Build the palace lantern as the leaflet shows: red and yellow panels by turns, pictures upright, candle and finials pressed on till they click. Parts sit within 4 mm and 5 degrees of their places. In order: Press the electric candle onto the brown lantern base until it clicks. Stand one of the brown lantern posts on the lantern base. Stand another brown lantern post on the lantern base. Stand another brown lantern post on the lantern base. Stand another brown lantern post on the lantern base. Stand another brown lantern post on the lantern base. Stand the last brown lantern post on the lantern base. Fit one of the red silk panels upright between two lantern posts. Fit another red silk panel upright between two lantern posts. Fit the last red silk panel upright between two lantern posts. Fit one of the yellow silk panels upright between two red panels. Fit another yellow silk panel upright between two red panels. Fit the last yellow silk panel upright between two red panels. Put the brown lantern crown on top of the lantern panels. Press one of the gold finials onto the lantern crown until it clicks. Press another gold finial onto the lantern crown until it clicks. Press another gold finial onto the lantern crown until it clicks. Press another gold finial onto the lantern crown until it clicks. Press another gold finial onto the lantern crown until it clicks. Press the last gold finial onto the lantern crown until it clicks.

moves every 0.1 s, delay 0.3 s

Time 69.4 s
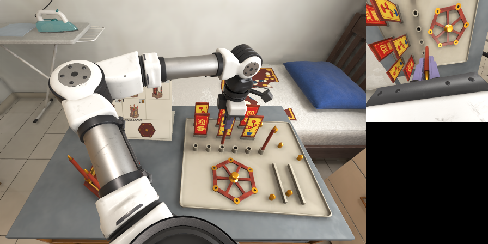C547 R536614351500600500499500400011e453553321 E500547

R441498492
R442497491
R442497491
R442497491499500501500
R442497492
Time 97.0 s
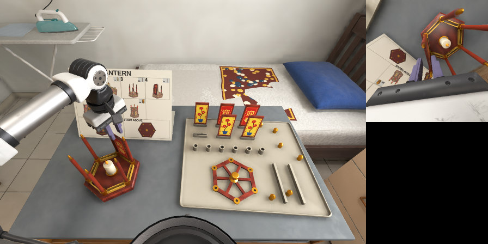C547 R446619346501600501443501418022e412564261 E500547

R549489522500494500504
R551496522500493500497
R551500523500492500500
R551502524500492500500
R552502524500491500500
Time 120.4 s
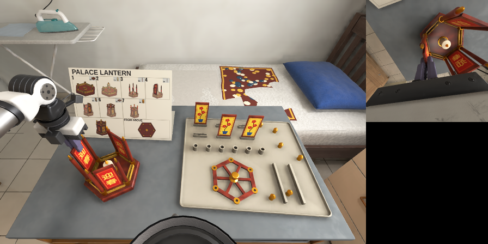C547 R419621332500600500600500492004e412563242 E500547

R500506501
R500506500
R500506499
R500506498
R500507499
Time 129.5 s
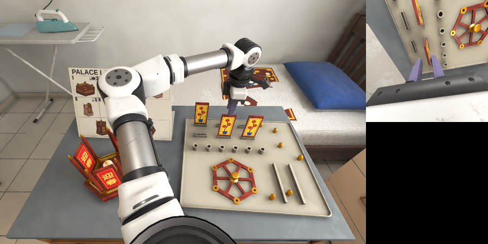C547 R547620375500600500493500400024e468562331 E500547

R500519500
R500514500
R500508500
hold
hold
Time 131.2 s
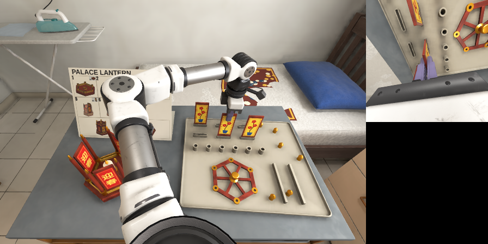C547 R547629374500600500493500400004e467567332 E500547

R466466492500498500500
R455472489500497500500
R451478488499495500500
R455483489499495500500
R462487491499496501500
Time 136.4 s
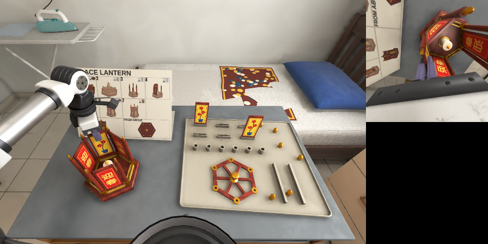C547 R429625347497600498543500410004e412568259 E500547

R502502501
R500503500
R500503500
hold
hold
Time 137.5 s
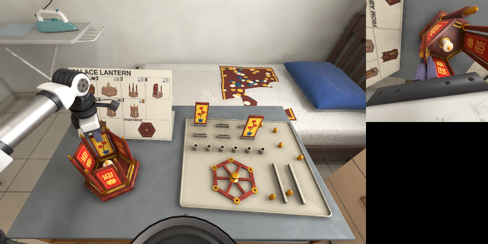C547 R429626347498600500543500410004e411569259 E500547

hold
hold
hold
hold
R500498500
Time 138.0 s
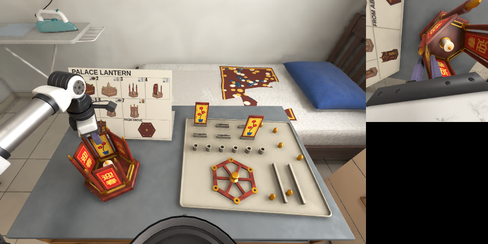C547 R428627347500600501543501410022e411571257 E500547

R500487500
R501474500
R502463500
R507459501500500500505
R520464504500501500500
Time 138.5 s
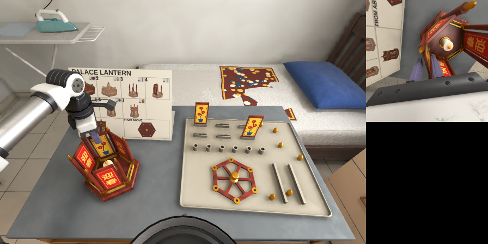C547 R428624347500600501543501410022e411570257 E500547

R535474507500502500500
R548485509499503500500
R554493510499504500505
R556499511500505500497
R556501511500505500500
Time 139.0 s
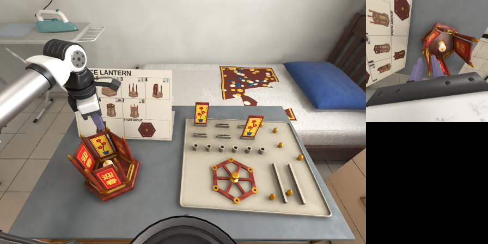C547 R438607349500600501542501409027e413560260 E500547

R556501511500506500500
R556501511500506499507
R557502511500507499500
R557502510500507499500
R556501510500507500500
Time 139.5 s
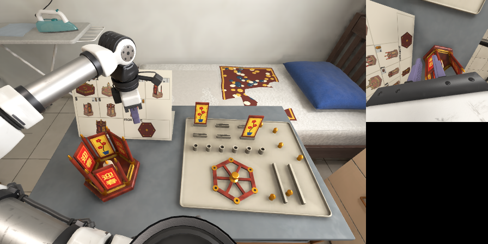C547 R466607354499600500533501406024e417557276 E500547

R556501511500507500500
R556501511500508500500
R556501511500508499500
R556501510500508499500
R557501510501507499500
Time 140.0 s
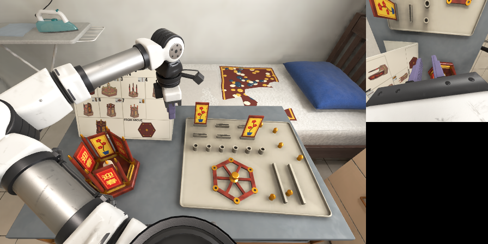C547 R495607359500600500521500402024e427554295 E500547

R557501511501507500500e537502536
R556501511500507500500
R556502510500507500500
R556502510500507500500
R556501510500506499500
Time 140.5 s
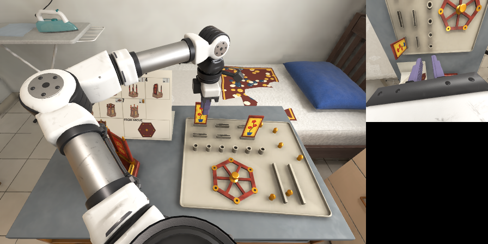C547 R520608363500600500510500400024e444554315 E500547

R556501510500506499500
R556502510501505500500
R556504510501505500500
R551510510
R544517509500502499500
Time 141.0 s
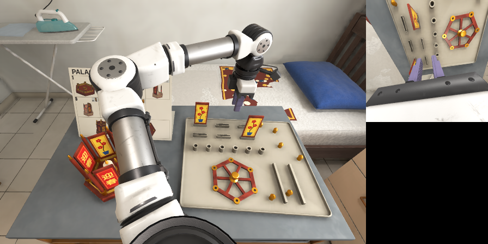C547 R552609369500600499497499400024e467555329 E500547

R529524506
R514526503
R504519501
hold
R500501500
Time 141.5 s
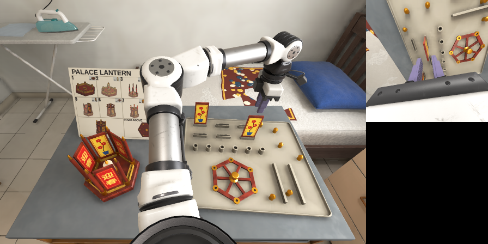C547 R573617373500600499493499400024e489558336 E500547

hold
R499500501500501500500
hold
R500500500
hold
hold
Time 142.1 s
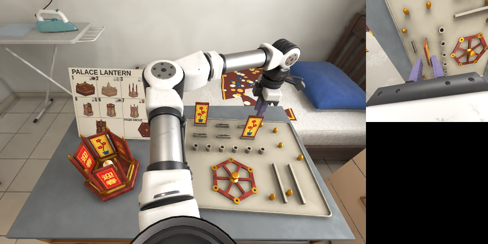C547 R573620373500600500493500400024e490561337 E500547

hold
R500509500
R500518500500499500500
R500524500
R500523500
R500519499
R500514500
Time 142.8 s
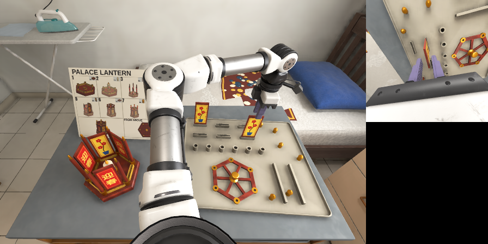C547 R573624373500600500493500400024e490563337 E500547

R500508500
hold
hold
R500499500500500500476
hold
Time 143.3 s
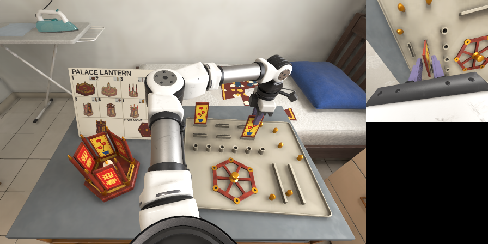C547 R573632373500600500493500400024e490567337 E500547

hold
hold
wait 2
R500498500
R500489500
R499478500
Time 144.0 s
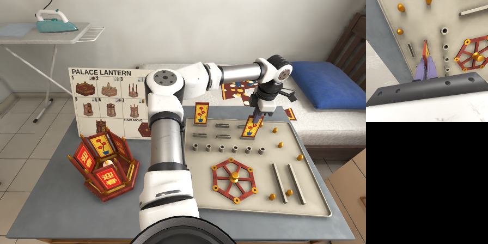C547 R573632373500600500493500400005e490567337 E500547

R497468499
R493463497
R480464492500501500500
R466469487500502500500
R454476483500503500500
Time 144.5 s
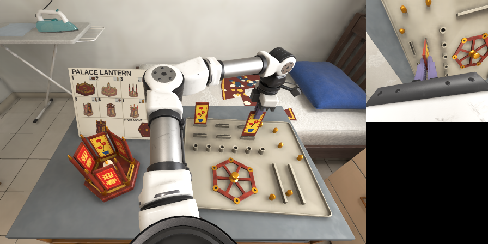C547 R573624373500600500493500400005e489563337 E500547

R452481481500504500500
R455486482499504501500
R462490485499503501500
R477494491
R491498497
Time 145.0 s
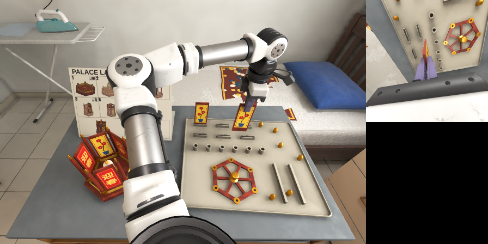C547 R556609366501600501489501401004e472555331 E500547

hold
hold
hold
hold
R484496494500502500500
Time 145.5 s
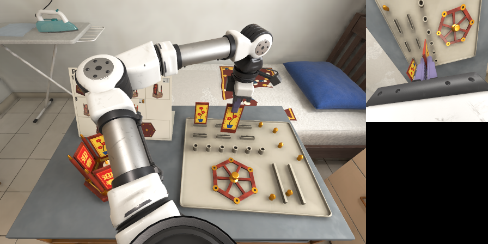C547 R546607362500600500486500401004e463553327 E500547

R468491487500504500500
R453486482500505500500
R448485480500506500500
R446485479499506500500e456502466
R445485479499507501500e458503463
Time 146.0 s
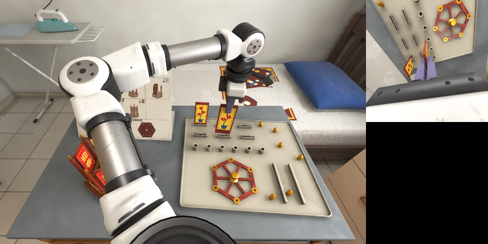C547 R538604359500600500483500401004e457552323 E500547

R445485479499507501500e461504461
R445485479499507501500
R445484479499507500500e466497452
R445484479499508500500e470490447
R445484478499508501500e474494448
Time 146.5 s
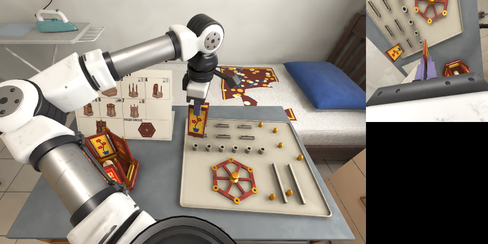C547 R510597349500600500472501404004e435553305 E500547

R445485478499507501500e478494446
R445485479500507500500e482493444
R445484479500507500500e486495446
R446484479500507501500e491492447
R446485479499506501500e495492449
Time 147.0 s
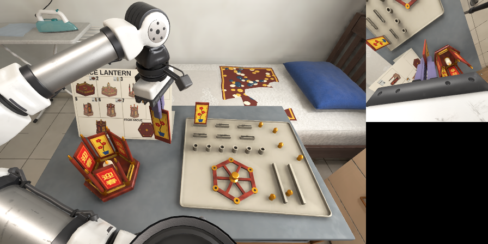C547 R482589338500600500460500408004e420551279 E500547

R445484479499506501500e500487449
R445485478499505500500e500495454
R445487478500505500500e503494457
R445491479500504500500e505494461
R448498480500504501500e503502467
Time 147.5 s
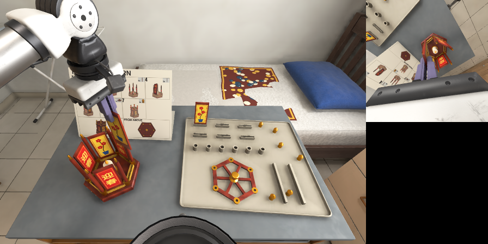C547 R455580328500600500449500414004e416547252 E500547

R454508482499503501500e503503472
R467525488e503503477
R481539494e500509483
R493552498e495521490
R498557500e493527493
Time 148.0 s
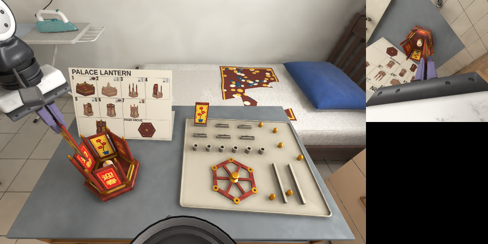C547 R429580318500600500444500417004e417547233 E500547

R500559500e493529495
R500557500e494528496
R500547500e496522497
R500534500
R500518500
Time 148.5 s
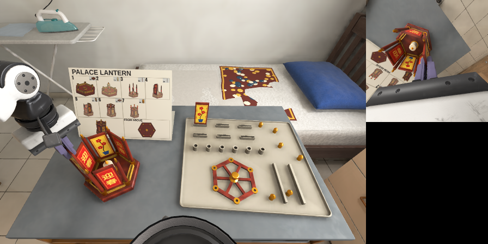C547 R426607317500600499444500417004e415556228 E500547

R500507500
hold
R500500500
R500500500
hold
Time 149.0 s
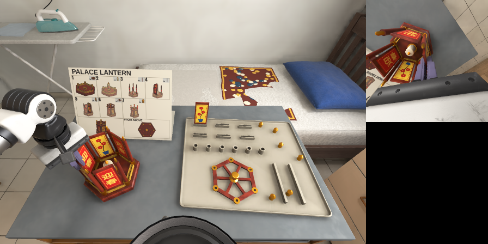C547 R426619317500600500444500417004e414563228 E500547

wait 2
R499504500
R499508501500501499500
R501511500500501501500
R502510499502500503500
R502508499502500503500
R500506499
R500505500
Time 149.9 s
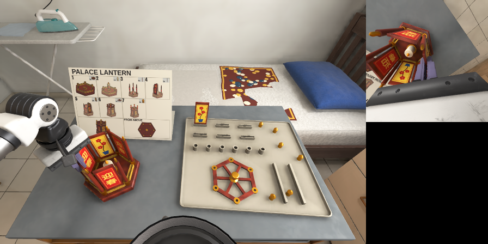C547 R426622317499600500443499418004e414565228 E500547

hold
R501504500
R502504499
R501505499
R500507499499500498500
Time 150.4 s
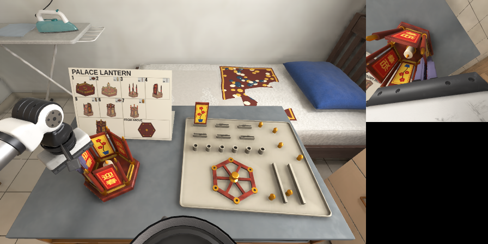C547 R427624317497600502443500418004e414565227 E500547

R500507500
hold
hold
R500496500
R500486500
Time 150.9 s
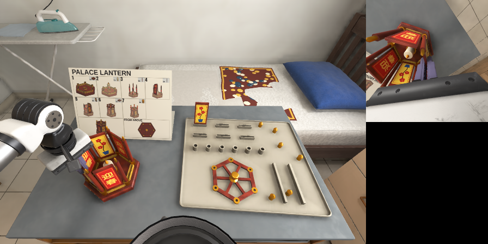C547 R427624317497600502443500418004e414566226 E500547

R500481501
R500483499
R499491497
R497497495
R497500496
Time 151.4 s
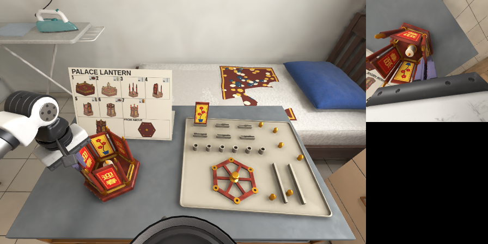C547 R427620317499600501443500418004e414563226 E500547

R498500498
R499500499
hold
hold
hold
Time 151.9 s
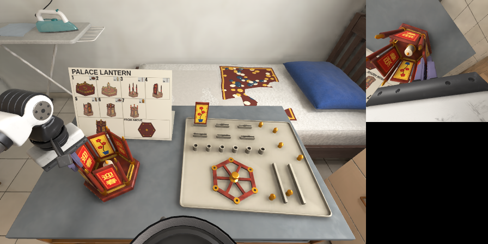C547 R426617315499600501443500418004e415562225 E500547

hold
R500500505499500498500
R500501508498500496500
R500507507498500497500
R500514503
R501516500501500502500
R502513498502500503500
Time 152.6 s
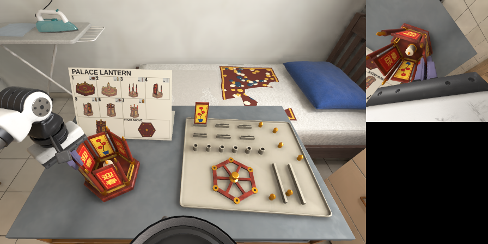C547 R426618317502600499443500418004e414563227 E500547

R502509499502500503500
R500507500
R500504500
R499505500
R501504499
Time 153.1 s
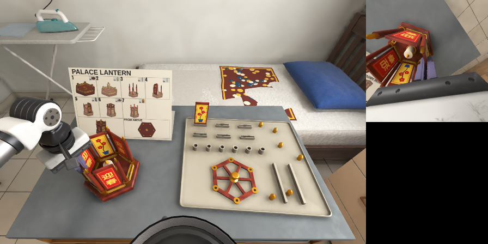C547 R427624317499600501443500418004e414565227 E500547

R502504498
R502506499499500499500
R501507499
R500508500
hold
hold
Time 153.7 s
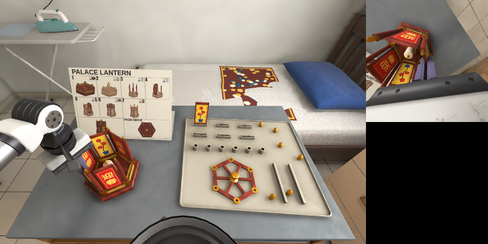C547 R427624317498600502443500418004e414565226 E500547

R500496500
R500486500
R500481500
R500483499
R498491497
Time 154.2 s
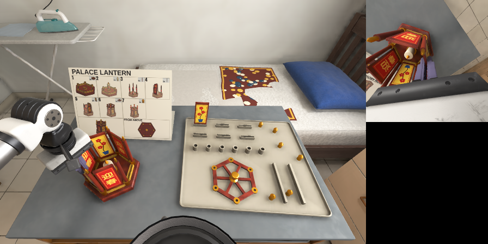C547 R427623316499600501443500418004e414565226 E500547

R496497496
R497500496
R498500497
hold
hold
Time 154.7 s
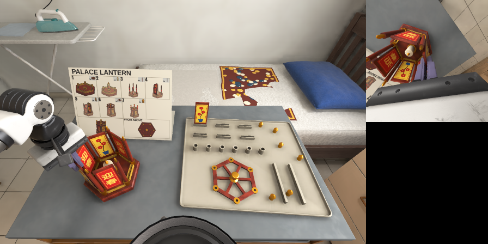C547 R426617315499600500443500418004e415562225 E500547

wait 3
R501500505499500498500
R502501508498500496500
R501506507498500497500
R501511503
R501513500501500502500
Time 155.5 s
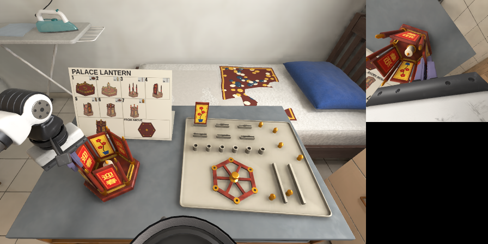C547 R426617316501600500443500418004e415562226 E500547

R502512499502500503500
R501509499502500503500
R500507500
R500505500
R500503500
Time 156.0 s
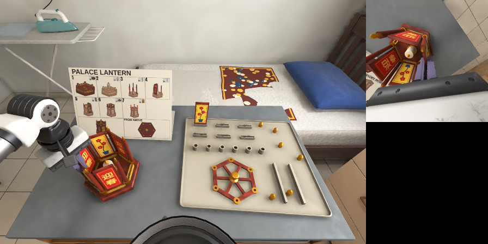C547 R427623317500600500443500418004e414565227 E500547

R502502498
R503502497
R503503498
R501505499
hold
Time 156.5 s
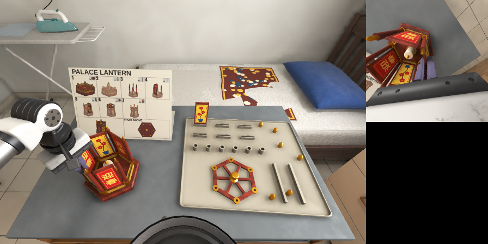C547 R427624317499600501443500418004e414565227 E500547

R500505500499500498500
hold
hold
hold
R501495500
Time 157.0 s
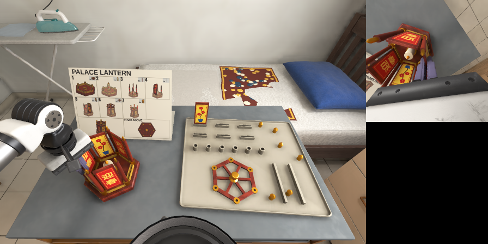C547 R427624316499600501443500418004e414565226 E500547

R501486500
R500481500
R500484500
R498491497
R496497495
R497500495
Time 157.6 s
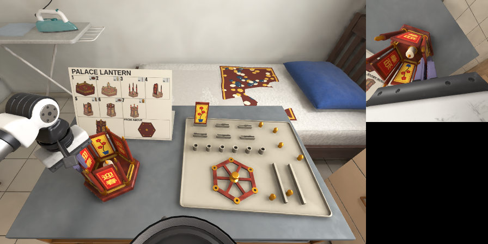C547 R428620316500600500443500418004e414563226 E500547

R499500497
R499500499
hold
hold
hold
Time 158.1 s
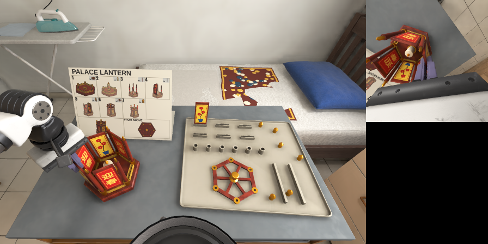C547 R427617315500600500443500418004e415562225 E500547

hold
R500500505499500498500
R499500509498500496500
R499504508498500497500
R500507504
R500508501
R500507500
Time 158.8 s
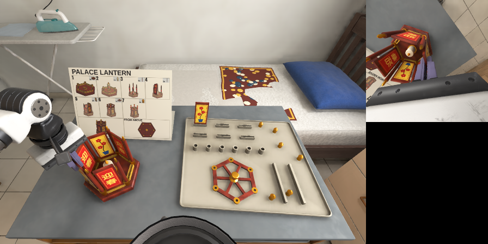C547 R426617316503600499443501418004e414563227 E500547

R501508499501500502500
R502509498502500503500
R502509498
R501507499501500501500
R499505500
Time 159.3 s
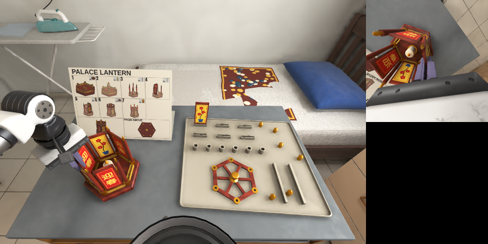C547 R426621317503600499443500418004e414564228 E500547

R500502500
R501501499
R503501498
R502503499
R501505500499500499500
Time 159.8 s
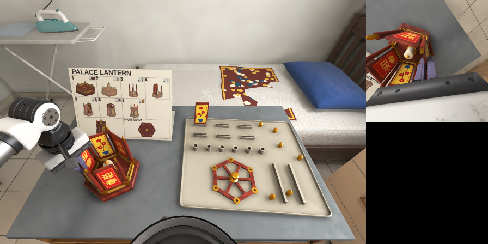C547 R427624317500600500443501418004e414566227 E500547

hold
hold
R500502500
R500500500
hold
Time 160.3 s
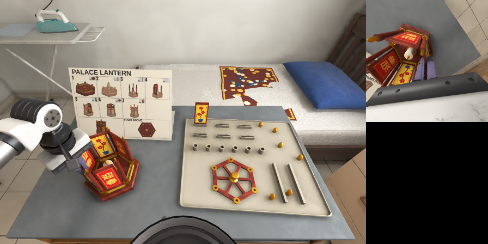C547 R427624317500600500443500418004e414565227 E500547

R501500499
hold
hold
R501501500
R500502500
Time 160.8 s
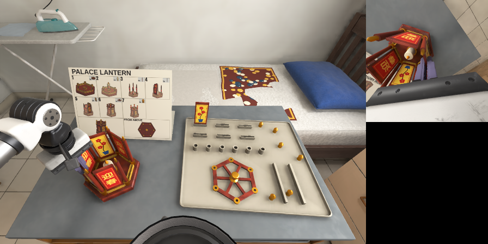C547 R427624316500600500443500418004e414565227 E500547

R500503500
R499503500
R500502500
R500501500
hold
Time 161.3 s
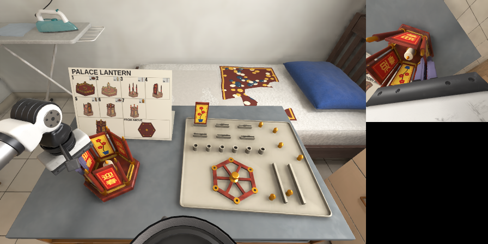C547 R427625316500600500443500418004e414566226 E500547

hold
R498502501498500498500
R497503502497500497500
R497503502
R499502501499500500518
hold
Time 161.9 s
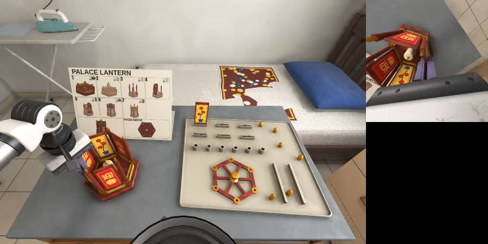C547 R427625316501600499443500418004e414566227 E500547

hold
hold
R500498500
R500486500
R501472500
